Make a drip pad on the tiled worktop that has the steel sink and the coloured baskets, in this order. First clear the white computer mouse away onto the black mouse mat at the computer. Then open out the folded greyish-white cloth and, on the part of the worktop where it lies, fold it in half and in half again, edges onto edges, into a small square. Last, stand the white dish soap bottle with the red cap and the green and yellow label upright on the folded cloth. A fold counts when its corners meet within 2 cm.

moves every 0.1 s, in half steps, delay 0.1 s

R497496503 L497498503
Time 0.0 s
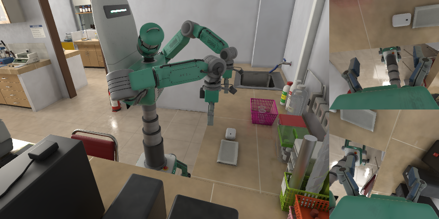C528 R542610437500600500476500403116e458562422 L587626544500600500476500403116e539542609

R502502509500496500500 L500496510
R510510521500492500497 L502496519
R520524537500482500500 L508496537
R531540556500472500495 L512498556
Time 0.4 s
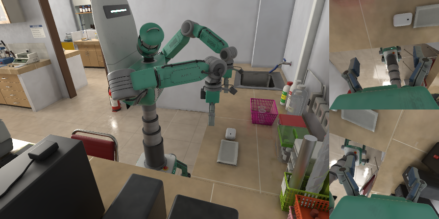C528 R545614442500600500485500401115e461561423 L588626548500600500476500403116e539541612

R540550568500466500500 L515498571
R545556575500464498497e566502517 L518498578
R544556577500462498500e570506518 L518496578
R545558575500462498500e573508522 L516496577
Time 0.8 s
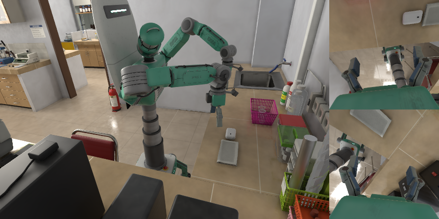C528 R553625455499600500508500400108e474560426 L591626562500600500476500403116e540538622

R545558575500462498500e576508527 L516496575
R545560575500462498496e577514529 L516498575
R545558575500462498500e579518532 L516498575
R545558575500462498497 L515498571
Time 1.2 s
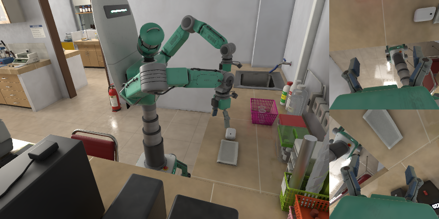C528 R562638470499600499535500406104e489562433 L595626577500600500476500403116e541536633

R547558576500462498500 L512496558
R547558574500460498500 L507496543
R545558574502462498500 L503498525
R545558574502462498496e574542547 L500498510
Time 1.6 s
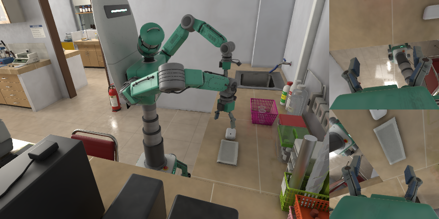C528 R572651485500600500559500419101e505566442 L597626586500600500476500403116e540535639

R545558574500462498500e573548551
R545558574500462498500e571550557
R545558574500462498500e567550560
R543562573500462498500e562556561
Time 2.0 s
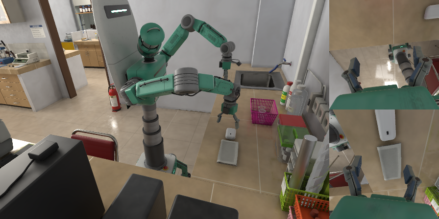C528 R582664500499600500579501439097e519576454 L597626586500600500476500403116e540535639

R540564568500462498500e558560562
R538566562500464498497e550562560
R530556548500470498500e538556549
R519542533500480498500
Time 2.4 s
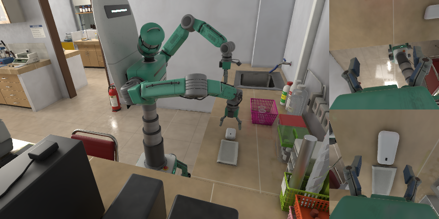C528 R590678513499600500592501460097e529587465 L597626586500600500476500403116e540535639

R510520519500488498500
R503506507
hold
hold
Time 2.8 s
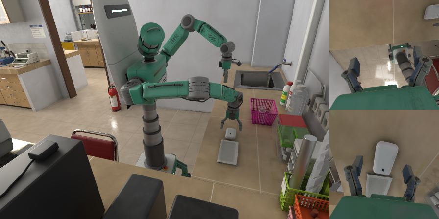C528 R591681516500600500594500465095e531590468 L597626586500600500476500403116e540535639

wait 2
R498496500
hold
R498494500 L498494502
R496494499 L496494501
R496494499
L496496499
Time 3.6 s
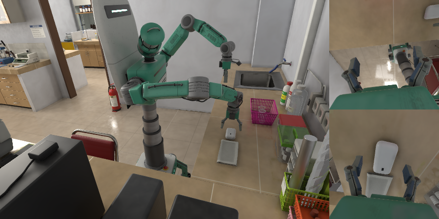C528 R591680515500600500594500465095e531589467 L597625586500600500476500403116e540535639

hold
hold
R498508500
R498520498500498500500
R499532496500496500500
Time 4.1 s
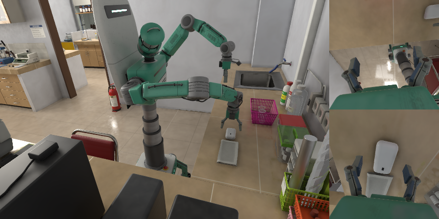C528 R591682515500600500594500465094e531591468 L597625586500600500476500403116e540535639

R499536494
R499530496498498498500
R496518499
R498506502
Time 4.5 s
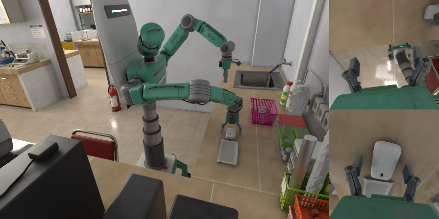C528 R591689514500600500595500467095e532594469 L597625586500600500476500403116e540535639

R498500500500500500500
hold
R498496500500500500460
R498496500500500500460
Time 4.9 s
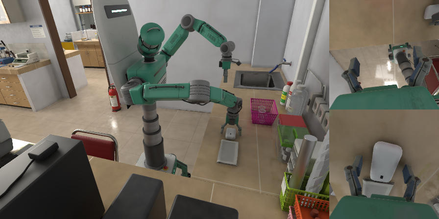C528 R591689514500600500595500467095e532594469 L597625586500600500476500403116e540535639

R498496500500500500460
hold
R498498502500500500460
R498498502500500500476
hold
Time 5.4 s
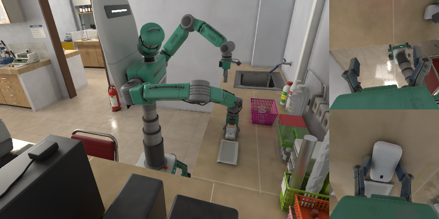C528 R591689514500600500595500467057e532594469 L597625586500600500476500403116e540535639

hold
R498496500
R498482500
R498462500e495490493
R498430500e492472490
R496406499e488458489
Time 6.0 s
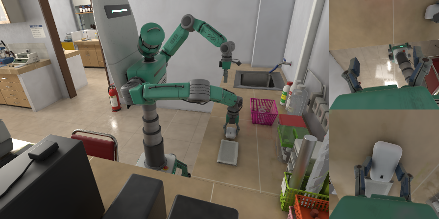C528 R591685514500600500595500467057e531591467 L597625586500600500476500403116e540535639

R498388502e484448490
R498388502
R498406500
R498432502
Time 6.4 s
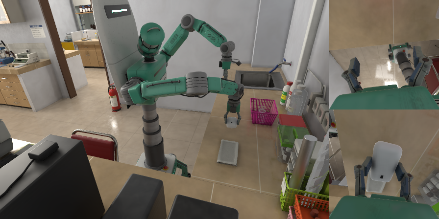C528 R591663514500600500595500467057e527579465 L597625586500600500476500403116e540535639

R498462502
hold
hold
hold
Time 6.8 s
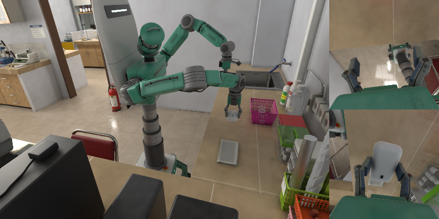C528 R591657514500600500595500467057e526577466 L597625586500600500476500403116e540535639

hold
hold
B496501495
B488502486
B479503475
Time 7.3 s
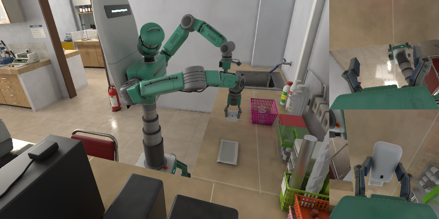C528 R589657513499600500594501466057e523577465 L596626585499600500475500403116e539535639

B470505465
R492494500500500498500 B462507455
B454508446
B448510438
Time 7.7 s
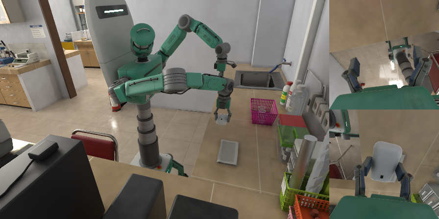C528 R567657504500600500589500455057e495576464 L582625574500600500463500407116e533535635

B443512432
R497494503 B438513426
B435514421
B432515417
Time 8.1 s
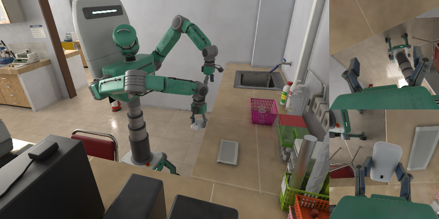C528 R527657495500600500578500437057e449576471 L557625560500600501445500417116e521535630

B430515416
B429515416
B431515417
B433515419
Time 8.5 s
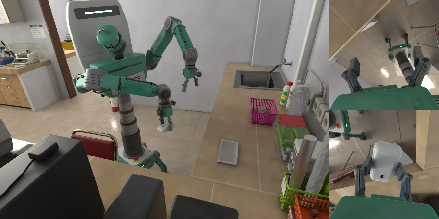C528 R480657495501600500560500420057e399576491 L525625551500600501426500433116e508535627

B436513423
B440512428
B446511434
B452510442
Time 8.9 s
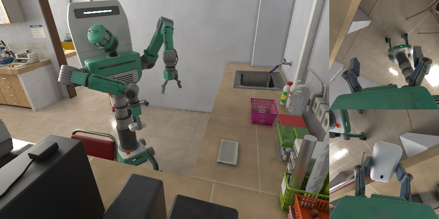C528 R441657504501600500542500409057e361577517 L496625550500600500414500450116e495535628

B459508450
B466506459
B474504469
B483502480
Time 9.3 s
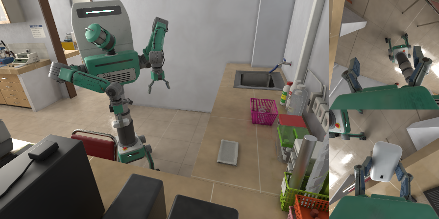C528 R419657514500600500531500405057e341577536 L480625552500600500408500461116e488535629

B492501490
hold
hold
hold
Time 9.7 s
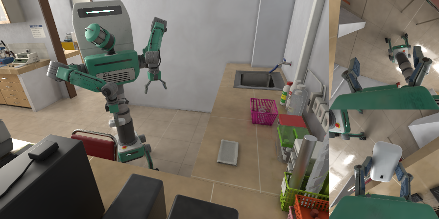C528 R416657515500600500529500404057e338577539 L477625552500600500407500462116e487535629

hold
hold
hold
hold
R486492499500506500500
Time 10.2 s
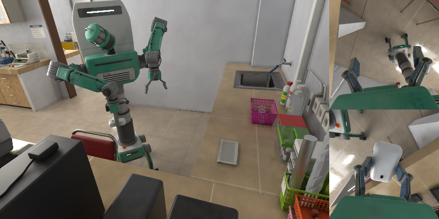C528 R416657515500600500529500404057e338576539 L478625552500600500407500462116e487535630

R470486495500512500500
R447478490500522500500
R427476486500530500500
R414472483500536500500e428482500
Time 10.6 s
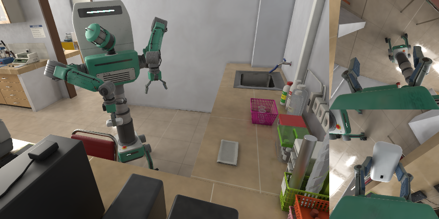C528 R407654513500600500515500401057e330572539 L478625553500600500407500462116e487535630

R408474480500540500500e426486502
R408480480500540500500e427490504
R410486480502540502500e431494507
R410492482502538502500
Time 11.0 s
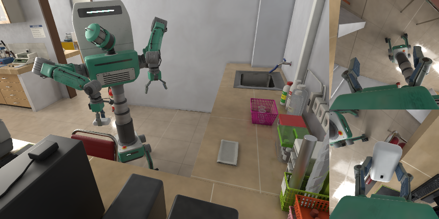C528 R388650508501600500487500401057e313569540 L477625553500600500407500462116e487535630

R410494480500538502500
R410496482500540500500
R410496482500540500500e435504514
R412496482500538500500e437508515
